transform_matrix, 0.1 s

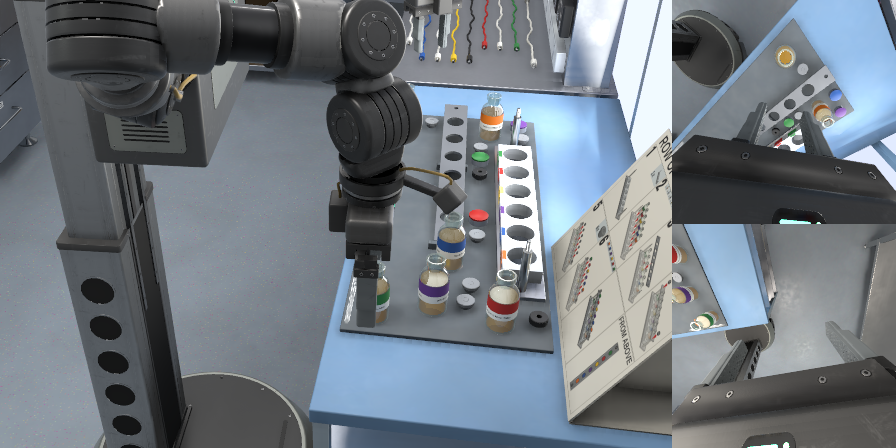R 394 -487 319, 0 0 -100, 0 -100 0, 110. L 469 409 233, 0 0 -100, 85 53 0, 48. Base. Camera 426 -1216 915, -8 81 -58, 100 9 0
right matrix: 1.000 0.000 0.000 0.394 0.000 -1.000 0.000 -0.487 0.000 0.000 -1.000 0.319; gripper: 0.110
left matrix: -0.529 0.849 0.002 0.469 0.849 0.529 -0.001 0.409 -0.002 0.001 -1.000 0.233; gripper: 0.048
base: 0.000 0.000 0.000

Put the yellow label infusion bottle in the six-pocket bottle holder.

right matrix: 1.000 0.000 0.000 0.395 0.000 -1.000 0.000 -0.487 0.000 0.000 -1.000 0.319
left matrix: -0.382 0.924 0.002 0.457 0.924 0.382 -0.001 0.421 -0.002 0.001 -1.000 0.215
